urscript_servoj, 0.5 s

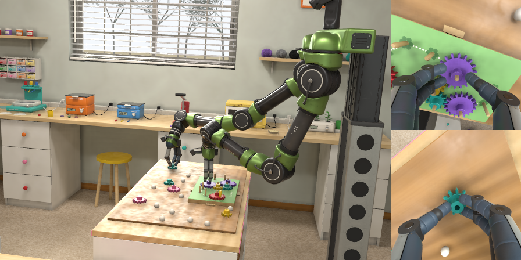R joints 17 44 46 40 -83 97, 717 -344 804, 1 0 -100, -45 -89 0, 12, tips 0 -15 145, 12 13 147, -12 15 146. L joints -30 15 98 28 -83 138, 499 -83 832, 0 0 -100, 23 -97 0, 28, tips 0 23 146, 12 -22 147, -12 -22 147. Torso joints 573. Base. Camera 255 1837 1434, 16 -97 -20, -98 -17 4
servoj([0.2974, 0.7631, 0.8011, 0.6908, -1.4496, 1.6907]) # right
rq_move(230) # right
set_thumb([0.000, -0.015, 0.145]) # right
set_index([0.012, 0.013, 0.147]) # right
set_middle([-0.012, 0.015, 0.146]) # right
servoj([-0.5273, 0.2552, 1.7061, 0.4904, -1.4472, 2.4040]) # left
rq_move(197) # left
set_thumb([0.000, 0.023, 0.146]) # left
set_index([0.012, -0.022, 0.147]) # left
set_middle([-0.012, -0.022, 0.147]) # left
set_torso([0.573])
set_base([0.000, 0.000, 0.0000])

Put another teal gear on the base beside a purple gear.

servoj([0.1619, 0.4845, 1.4115, 0.6471, -1.6115, 2.0302]) # right
rq_move(255) # right
set_thumb([0.000, -0.008, 0.142]) # right
set_index([0.012, 0.008, 0.145]) # right
set_middle([-0.012, 0.010, 0.144]) # right
servoj([-0.3235, 0.3668, 1.5932, 0.5204, -1.4753, 2.3419]) # left
rq_move(196) # left
set_thumb([0.000, 0.023, 0.145]) # left
set_index([0.012, -0.023, 0.147]) # left
set_middle([-0.012, -0.023, 0.146]) # left
set_base([0.000, 0.000, -0.0002])
